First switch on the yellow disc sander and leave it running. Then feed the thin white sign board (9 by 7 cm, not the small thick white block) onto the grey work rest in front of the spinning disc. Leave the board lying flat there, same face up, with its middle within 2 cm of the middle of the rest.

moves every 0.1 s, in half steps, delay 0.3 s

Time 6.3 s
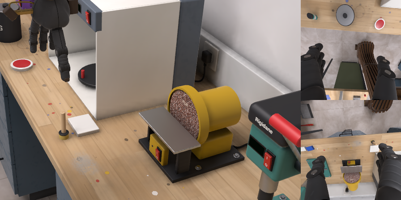C532 R455626489500600500452500588126t500425645i523574647m500574647r477574647e387562437 L348626682500600500548500412126t500576645i523426647m500426647r477426647e273529666

hold
Rt500507503i500496502m500496502r500496502
Rt500532510i500481507m500481507r500481507
Rt500566508i500458510m500458510r500458510
Rt500591493i500447507m500447507r500447507
Rt500590475i500452502m500452502r500452502
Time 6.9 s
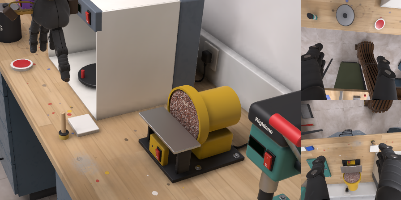C532 R455626489500600500452500588126t500428647i523572648m500572648r477572648e387562437 L348626682500600500548500412126t500576645i523426647m500426647r477426647e273529666

Ri500471499m500471499r500471499
Rt500528484i500491499m500491499r500491499
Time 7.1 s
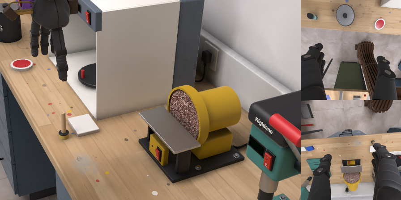C532 R455626489500600500452500588066t500463656i523547655m500547655r477547655e387562437 L348626682500600500548500412126t500576645i523426647m500426647r477426647e273529666

Rt500512493i500498499m500489499r500498499
Rt500507495i500496491m500477490r500496491
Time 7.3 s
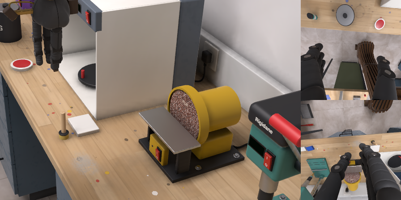C532 R455626489500600500452500588000t500514647i523518657m500524658r477518657e387562437 L348626682500600500548500412126t500576645i523426647m500426647r477426647e273529666

Rt500493501i500494475m500476473r500494475
Rt500487500i500500458m500482455r500500458
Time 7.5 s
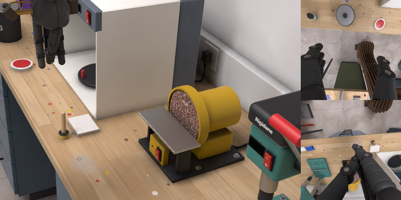C532 R455626489500600500452500588000t500519644i523512656m500530658r477512656e387562437 L348626682500600500548500412126t500576645i523426647m500426647r477426647e273529666

Rt500484502i500506464m500482458r500506464
Rt500486503i500508479m500480464r500508479
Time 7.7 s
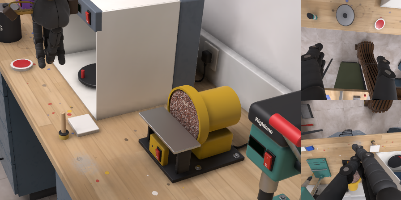C532 R455626489500600500452500588000t500518645i523509654m500528657r477509654e387562437 L348626682500600500548500412126t500576645i523426647m500426647r477426647e273529666

Rt500496499i500504493m500497485r500504493
Rt500495500i500503497m500502495r500503497
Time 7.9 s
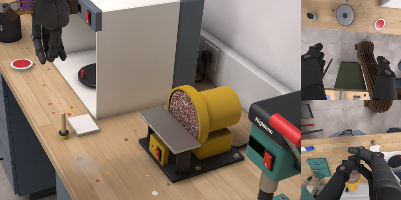C532 R455626489500600500452500588000t500511644i523504622m500522635r477504622e387562437 L348626682500600500548500412126t500576645i523426647m500426647r477426647e273529666

hold
R504504502504504502500t500496500
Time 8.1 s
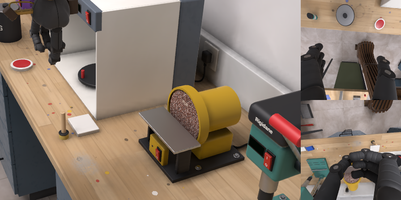C532 R455626489500600500452500588000t500504646i523509610m500509611r477509610e387562437 L348626682500600500548500412126t500576645i523426647m500426647r477426647e273529666

R508512506510508502500t500498500
R517524510520516505500
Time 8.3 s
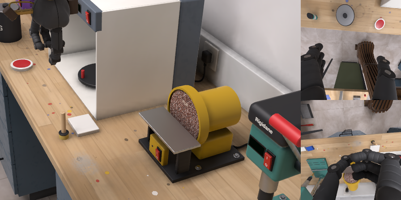C532 R455626489500600500452500588000t500503645i523510609m500510609r477510609e387562437 L348626682500600500548500412126t500576645i523426647m500426647r477426647e273529666

R527534512530526507500
R536544514535532509500
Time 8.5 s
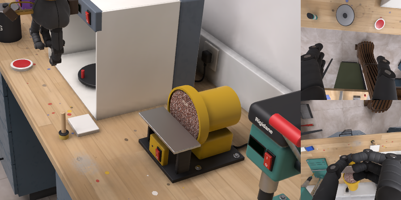C532 R455626490499600502454498589000t500501645i523511608m500511608r477511608e387563437 L348626682500600500548500412126t500576645i523426647m500426647r477426647e273529666

R540550513540536509500
R540550513542538510500
